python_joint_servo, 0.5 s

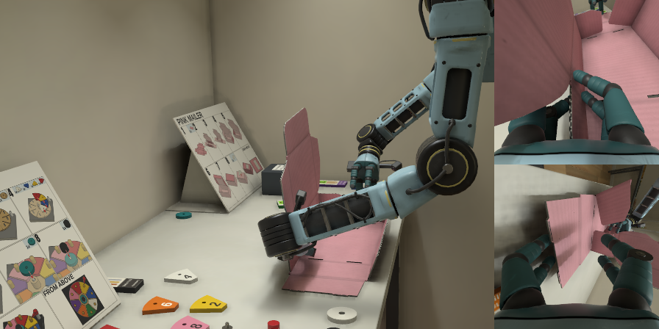R joints 26 56 -64 68 135 -66 -123, 364 -249 857, -10 84 -54, -6 54 84, 68, tips 19 -42 131, 19 42 131, -19 42 131, -19 -42 131. L joints -3 2 12 73 74 -83 -35, 404 110 854, 22 -92 -33, -95 -14 -27, 0, tips 19 2 128, 19 -11 130, -19 1 129, -19 14 130. Torso joints 842. Base. Camera -57 1260 1263, 44 -88 -20, -90 -44 -4
right.servo_j([0.449, 0.985, -1.124, 1.186, 2.354, -1.160, -2.152])
right.gripper.move(0.068)
right.move_thumb(0.019, -0.042, 0.131)
right.move_index(0.019, 0.042, 0.131)
right.move_middle(-0.019, 0.042, 0.131)
right.move_ring(-0.019, -0.042, 0.131)
left.servo_j([-0.048, 0.028, 0.215, 1.266, 1.300, -1.449, -0.612])
left.gripper.move(0.000)
left.move_thumb(0.019, 0.002, 0.128)
left.move_index(0.019, -0.011, 0.130)
left.move_middle(-0.019, 0.001, 0.129)
left.move_ring(-0.019, 0.014, 0.130)
torso.move(0.842)
base.move(0.000, 0.000, 0.000)

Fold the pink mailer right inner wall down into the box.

right.servo_j([0.437, 1.027, -1.109, 1.309, 2.354, -1.115, -2.090])
right.gripper.move(0.069)
right.move_thumb(0.019, -0.043, 0.131)
right.move_index(0.019, 0.043, 0.131)
right.move_middle(-0.019, 0.043, 0.131)
right.move_ring(-0.019, -0.043, 0.131)
left.servo_j([-0.071, 0.023, 0.176, 1.331, 1.216, -1.392, -0.563])
left.move_thumb(0.019, -0.015, 0.118)
left.move_index(0.019, 0.024, 0.106)
left.move_middle(-0.019, 0.029, 0.106)
left.move_ring(-0.019, -0.022, 0.107)
